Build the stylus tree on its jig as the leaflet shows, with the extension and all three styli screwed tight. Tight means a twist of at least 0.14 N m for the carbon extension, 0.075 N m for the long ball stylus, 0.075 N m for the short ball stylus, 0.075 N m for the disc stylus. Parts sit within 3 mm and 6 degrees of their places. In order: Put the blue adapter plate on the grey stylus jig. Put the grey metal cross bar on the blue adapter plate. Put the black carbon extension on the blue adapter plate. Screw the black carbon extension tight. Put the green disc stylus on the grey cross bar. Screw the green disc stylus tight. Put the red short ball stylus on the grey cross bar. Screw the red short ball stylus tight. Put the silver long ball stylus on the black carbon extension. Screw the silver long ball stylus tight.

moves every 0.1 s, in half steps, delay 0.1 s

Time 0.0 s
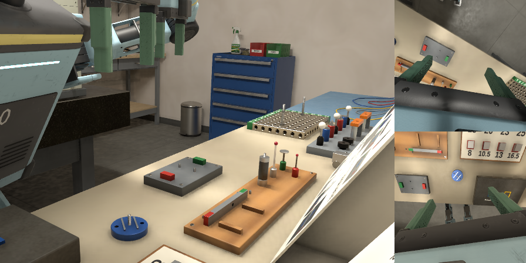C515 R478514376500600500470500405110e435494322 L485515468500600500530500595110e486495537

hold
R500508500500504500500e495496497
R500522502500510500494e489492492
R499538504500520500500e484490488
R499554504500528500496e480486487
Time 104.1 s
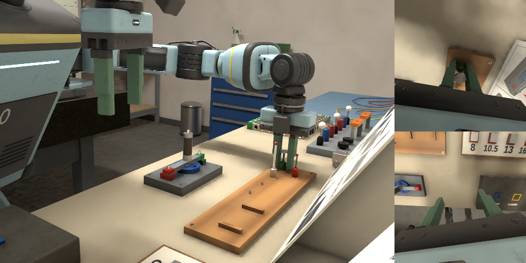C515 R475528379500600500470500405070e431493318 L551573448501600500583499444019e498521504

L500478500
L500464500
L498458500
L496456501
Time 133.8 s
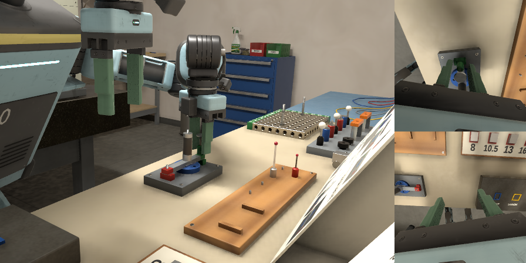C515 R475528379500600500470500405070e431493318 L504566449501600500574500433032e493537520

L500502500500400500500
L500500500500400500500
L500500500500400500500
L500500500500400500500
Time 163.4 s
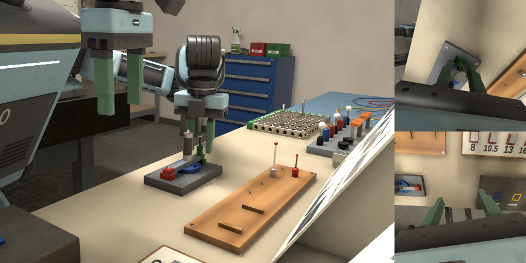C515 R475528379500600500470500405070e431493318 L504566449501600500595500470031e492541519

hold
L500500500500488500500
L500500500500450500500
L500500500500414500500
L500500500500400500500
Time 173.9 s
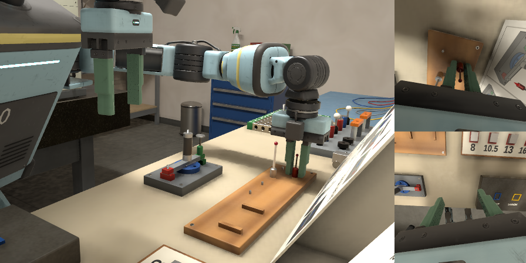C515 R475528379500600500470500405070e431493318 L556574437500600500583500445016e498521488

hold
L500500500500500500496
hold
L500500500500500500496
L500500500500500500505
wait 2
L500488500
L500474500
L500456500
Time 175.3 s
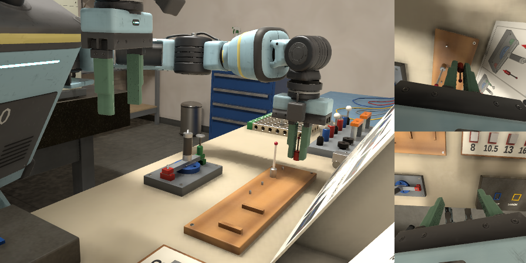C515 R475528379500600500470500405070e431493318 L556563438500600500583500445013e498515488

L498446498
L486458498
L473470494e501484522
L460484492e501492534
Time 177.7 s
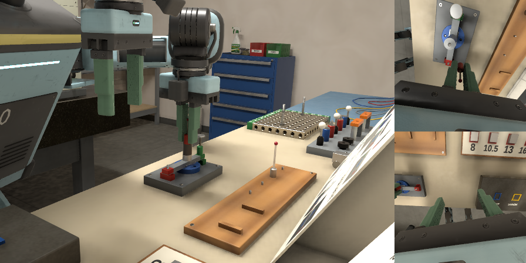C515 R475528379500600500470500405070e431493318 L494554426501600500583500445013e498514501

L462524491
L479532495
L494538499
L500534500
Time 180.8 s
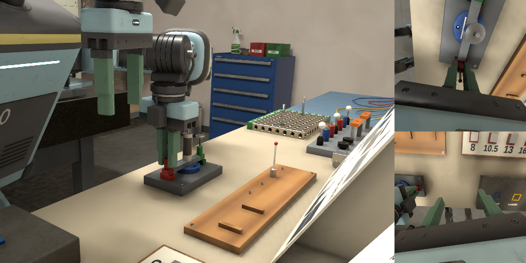C515 R475528379500600500470500405070e431493318 L488566424500600500583500445013e498521500

L500502500
L500502500
hold
hold
hold
hold
L500502500500500500506
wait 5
L500502500500506500500
L500502500500520500500
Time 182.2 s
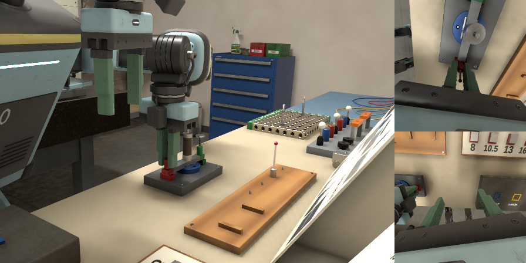C515 R475528379500600500470500405070e431493318 L488566425500600500583500444013e498521500

L500502500500528500500
L500502500500530500500
L500502500500532500500
L500502500500532500500
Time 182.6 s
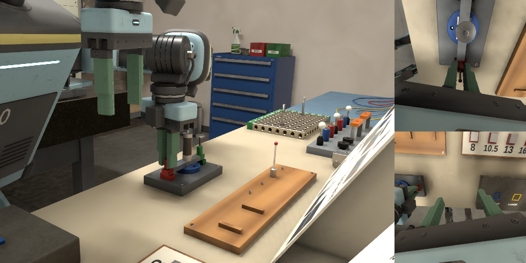C515 R475528379500600500470500405070e431493318 L488566425500600500570500429013e498521500

L500502500500532500500
L500502500500532500500
L500502500500532502500
L500502500500532502500
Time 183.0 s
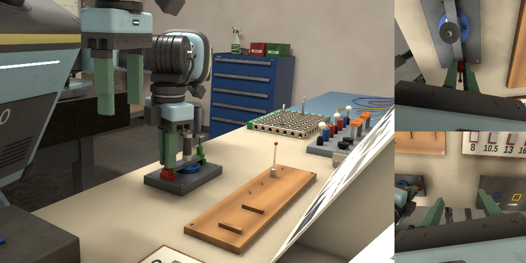C515 R475528379500600500470500405070e431493318 L488566424500600500552500414013e498522500

L500502500500532500500
L500502500500532500500
L500502500500532500500
L500502500500530500500
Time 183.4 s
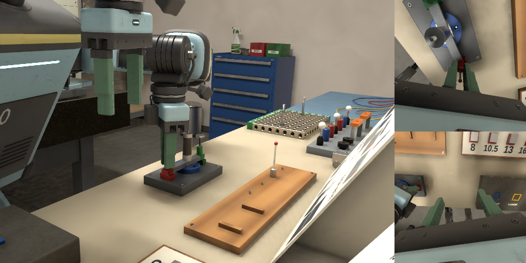C515 R475528379500600500470500405070e431493318 L488566424500600500530500405013e498522500

L500502500500532500500
L500502500500532500500
L500502500500532500500
L500502500500530500500
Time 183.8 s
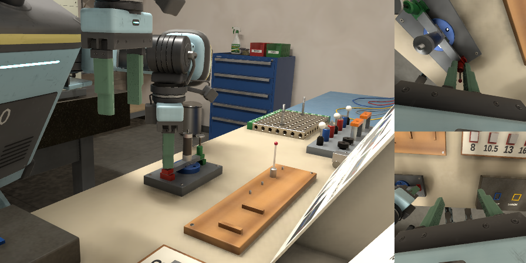C515 R475528379500600500470500405070e431493318 L488566424500600500508500400013e498522500

L500502500500524500500
hold
L500502500500504500500
hold
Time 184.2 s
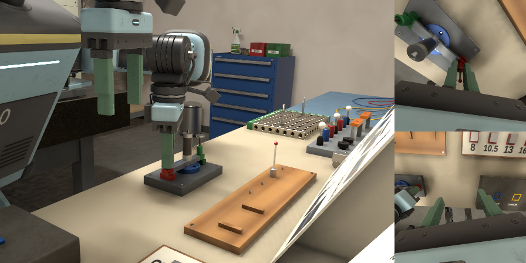C515 R475528379500600500470500405070e431493318 L488566424500600500494500400013e498522500

hold
L500502500500516500500
L500502500500544500500
L500502500500566500500
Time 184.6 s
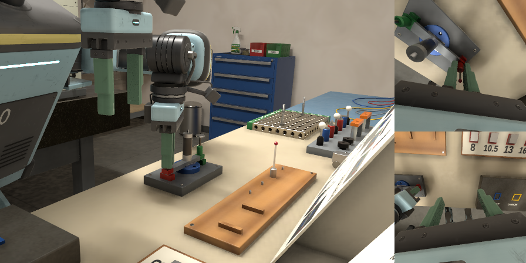C515 R475528379500600500470500405070e431493318 L488566424500600500485500401013e498522500

L500502500500572500500
L500502500500574500500
L500502500500574500500
L500502500500574500500
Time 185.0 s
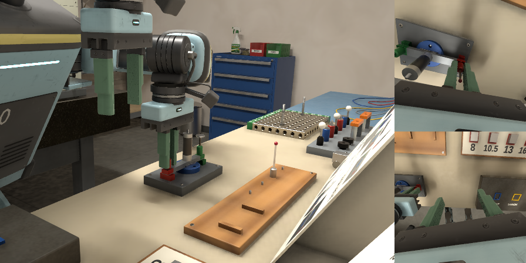C515 R475528379500600500470500405070e431493318 L488566424500600500442500418013e498522500

L500502500500572500500
L500502500500572500500
L500502500500556500500
L500502500500528500500
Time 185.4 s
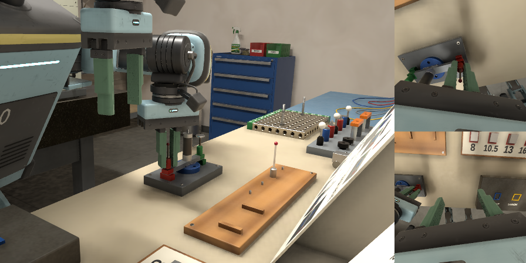C515 R475528379500600500470500405070e431493318 L488566424500600500406500465013e498523500

hold
hold
L500500500500500500514
L500500500500500500509
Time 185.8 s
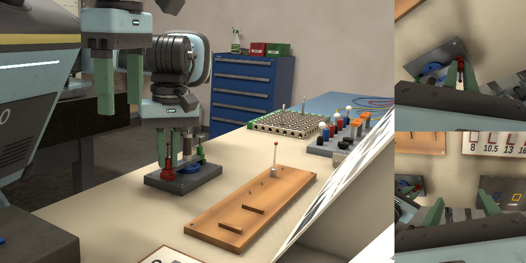C515 R475528379500600500470500405070e431493318 L488566424500600500404500472014e498523500

hold
hold
hold
L500500500500478500500
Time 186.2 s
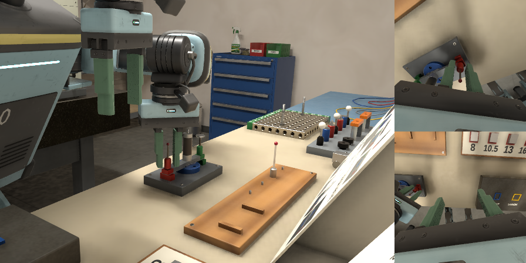C515 R475528379500600500470500405070e431493318 L488566424500600500404500472022e498523500

L500500500500438500500
L500500500500410500500
L500500500500400500500
L500500500500400500500
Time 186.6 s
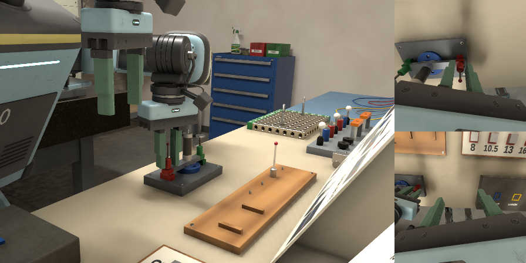C515 R475528379500600500470500405070e431493318 L488566424500600500435500424022e498524500

L500500500500402500500
L500500500500400500500
L500500500500400500500
L500500500500400500500
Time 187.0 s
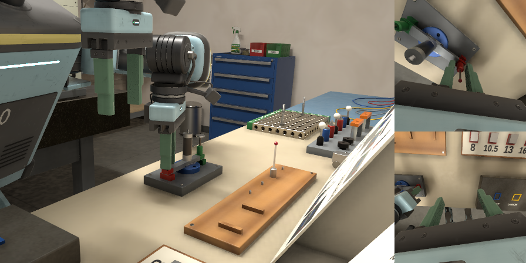C515 R475528379500600500470500405070e431493318 L488566424500600500495500400022e498525500

L500500500500400500500
L500500500500400500500
L500500500500400500500
L500500500500400500500
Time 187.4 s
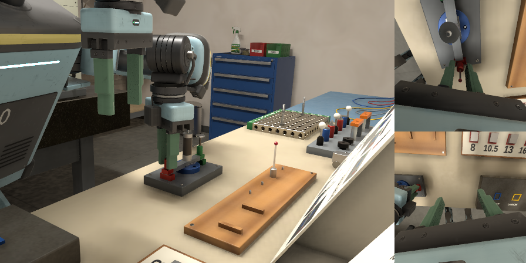C515 R475528379500600500470500405070e431493318 L488566424500600500571500430022e498527499

L500500500500400500500
L500500500500400500500
L500500500500400500500
L500500500500402500500
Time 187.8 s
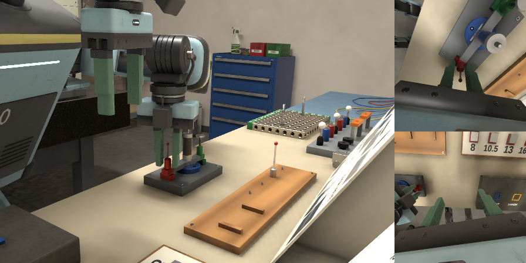C515 R475528379500600500470500405070e431493318 L488566424500600500599500487022e498529499

L500502500500430500500
L500502500500470500500
L500500502
L500500502500500500500
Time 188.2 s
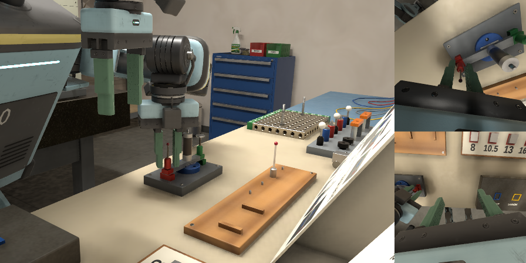C515 R475528379500600500470500405070e431493318 L488567424500600500596500528022e497530499

L500500500
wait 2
L500500500500500500496
hold
L500500500500500500496
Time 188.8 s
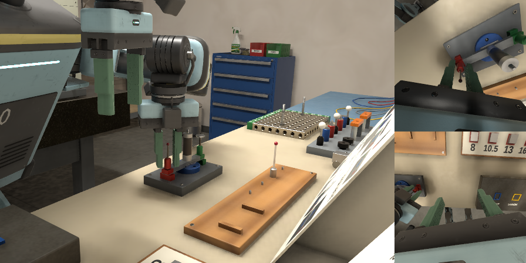C515 R475528379500600500470500405070e431493318 L488567424500600500596500528018e497530499

L500500500500500500496
L500500500500500500496
L500500500500500500496
hold
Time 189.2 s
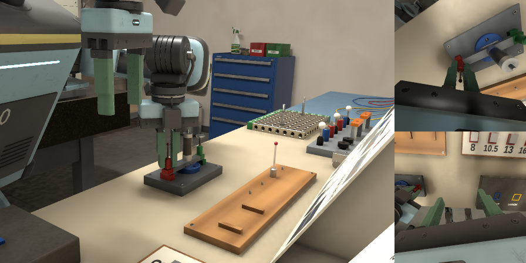C515 R475528379500600500470500405070e431493318 L488567424500600500596500528013e497530499

L500500500500500500496
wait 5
L500500500500510500500
L500500500500540500500
L500500500500566500500
L500500500500578500500
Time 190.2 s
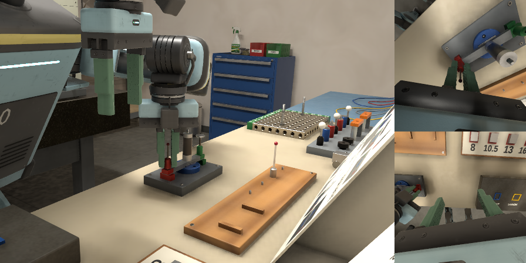C515 R475528379500600500470500405070e431493318 L488567424500600500600500501013e497530499

L500500500500580500500
L500500500500580500500
L500500500500580500500
L500500500502580500500
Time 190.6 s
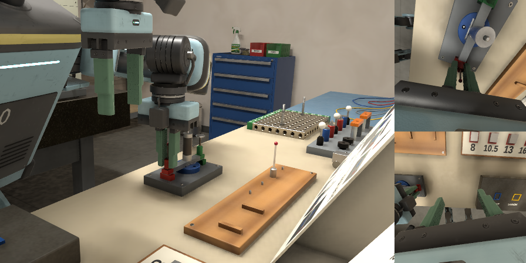C515 R475528379500600500470500405070e431493318 L488567424500600500587500451013e497530499

L500500500502580500500
L500500500500580500500
L500500500500580500500
L500500500500580500500
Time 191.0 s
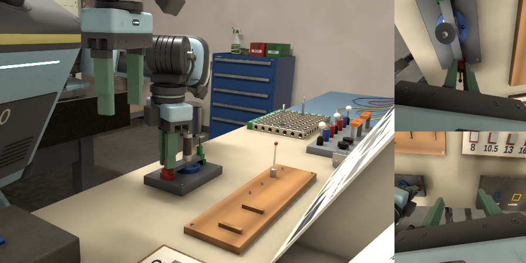C515 R475528379500600500470500405070e431493318 L488567424500600500545500411013e497529499

L500500500500580500500
L500500500500578500500
L500500500500580500500
L500500500500580500500
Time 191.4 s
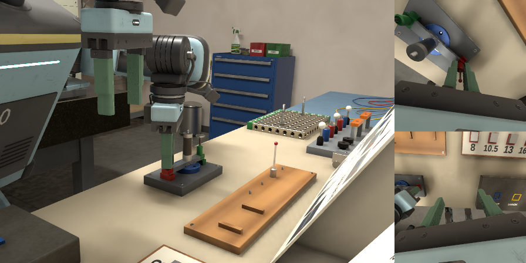C515 R475528379500600500470500405070e431493318 L488567424501600500480500402013e498528499

L500500500500580500500
L500500500500580500500
L500500500500580500500
L500500500500580500500
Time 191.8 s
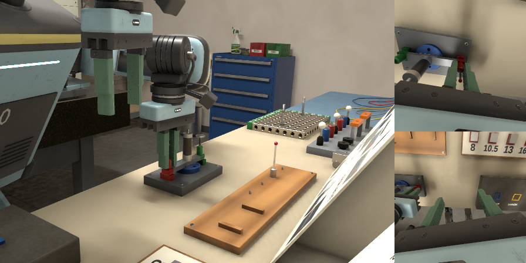C515 R475528379500600500470500405070e431493318 L488567424500600500428500431013e498528499

L500500500500580500500
L500500500500570500500
L500500500502540500500
hold
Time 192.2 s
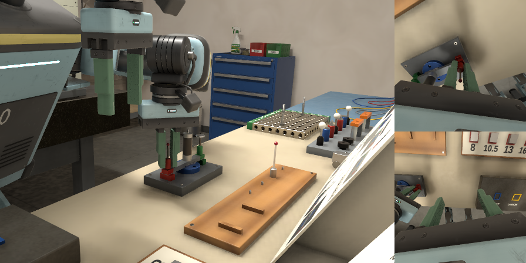C515 R475528379500600500470500405070e431493318 L488567424500600500404500471013e498528499

L500500500500502500500
hold
hold
L500500500500500500515
L500500500500500500509
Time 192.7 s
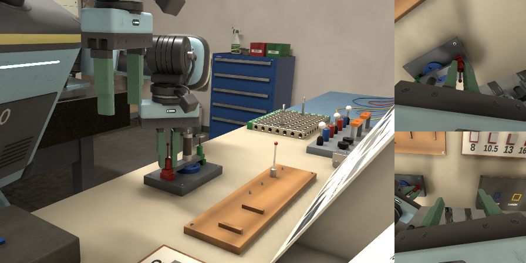C515 R475528379500600500470500405070e431493318 L488567424500600500404500472013e498528499

hold
hold
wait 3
L500500500500488500500
L500500500500450500500
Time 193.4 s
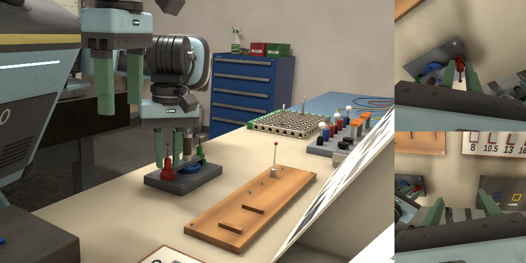C515 R475528379500600500470500405070e431493318 L488567424500600500405500469022e498528499

L500500500500416500500
L500500500500402500500
L500500500500400500500
L500500500500400500500
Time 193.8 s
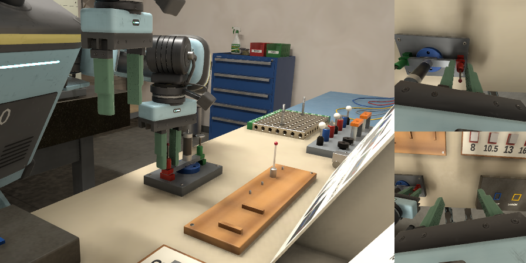C515 R475528379500600500470500405070e431493318 L488567424500600500438500422022e497529499

L500500500500400500500
L500500500500400500500
L500500500500400500500
L500500500500400500500
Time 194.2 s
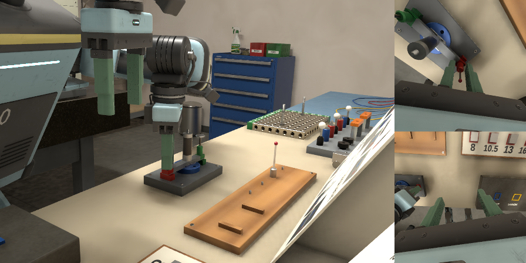C515 R475528379500600500470500405070e431493318 L488567424500600500517500401022e497532498

L500500500500400500500
L498500500500400500500
L500500500500400500500
L500500500500400500500
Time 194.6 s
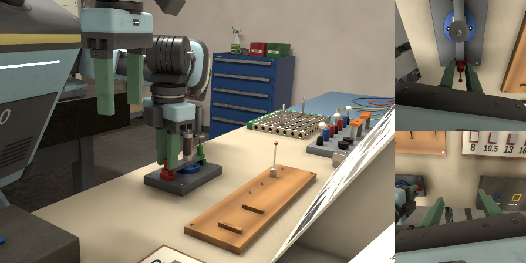C515 R475528379500600500470500405070e431493318 L488567424500600500573500432022e497533498

L500500500500400500500
L500500500500400500500
L500500500500400500500
L500502500500420500500
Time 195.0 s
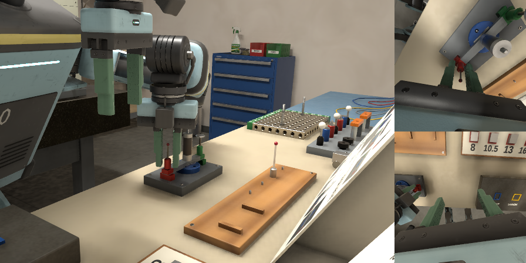C515 R475528379500600500470500405070e431493318 L488566424500600500600500500022e496536497

L500502500500458500500
L502500500500488500500
hold
hold
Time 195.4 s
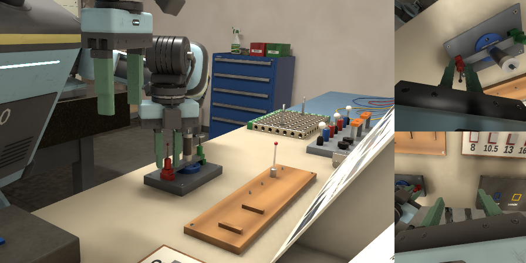C515 R475528379500600500470500405070e431493318 L488567424500600500596500528022e496537497

hold
L500500500500500500496
hold
L500500500500500500496
hold
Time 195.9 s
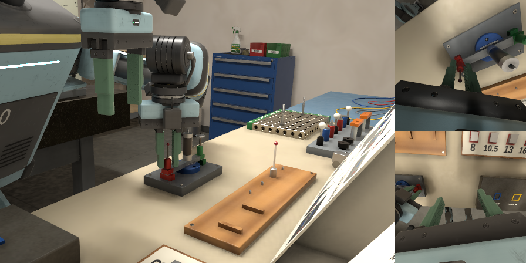C515 R475528379500600500470500405070e431493318 L488567424500600500596500528014e496537497

L500500500500500500496
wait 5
L500500500500500500506
hold
hold
hold
hold
L500500500500516500500
L500500500500546500500
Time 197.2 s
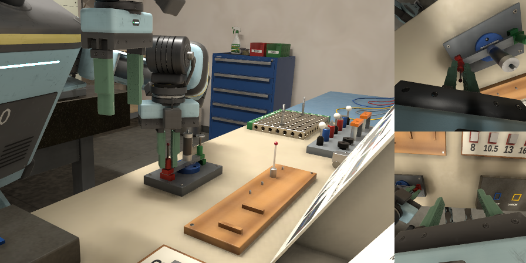C515 R475528379500600500470500405070e431493318 L488567424500600500596500527013e496537497

L500500500500570500500
L500500500500578500500
L500500500500580500500
L500500500500580500500
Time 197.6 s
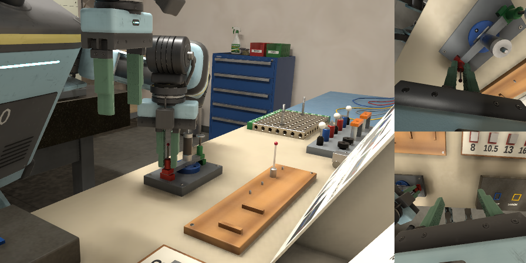C515 R475528379500600500470500405070e431493318 L488567424500600500597500476013e496536497

L498500500500580500500
L498500500500580500500
L500500500500580500500
L500500500500580500500
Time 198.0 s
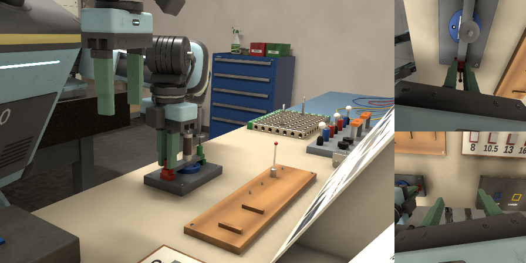C515 R475528379500600500470500405070e431493318 L488567424500600500567500425013e496535498

L500500500500580500500
L500500500500580500500
L500500500500580500500
L500500500500580500500
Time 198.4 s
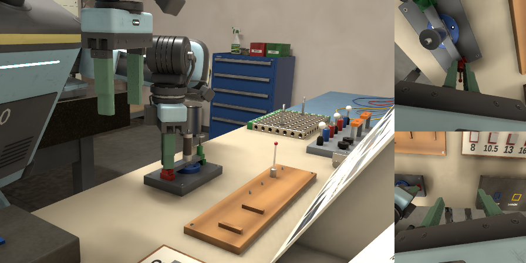C515 R475528379500600500470500405070e431493318 L488567424500600500513500401013e497533498

L500500500500580500500
L500500500500578500500
L500500500500580500500
L500500500500580500500
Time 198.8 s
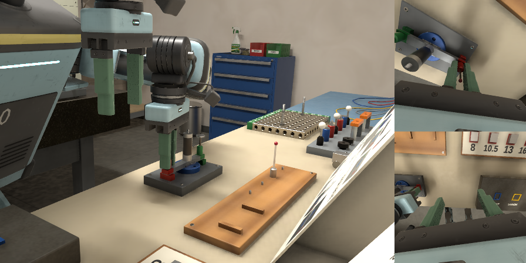C515 R475528379500600500470500405070e431493318 L488567424500600500455500411013e497532498

L500500500500578500500
L500500500500580500500
L500500500500580500500
L500500500500564500500
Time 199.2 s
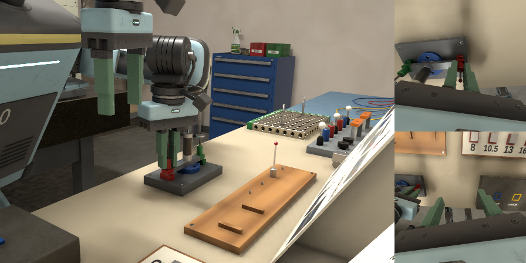C515 R475528379500600500470500405070e431493318 L488567424500600500413500451013e497531499

L500500500500534500500
hold
hold
L500500500500500500514
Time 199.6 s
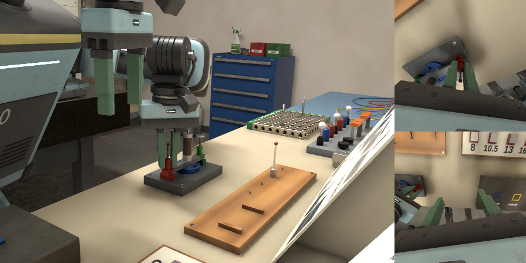C515 R475528379500600500470500405070e431493318 L488567424500600500404500472013e497531499

L500500500500500500509
hold
hold
hold
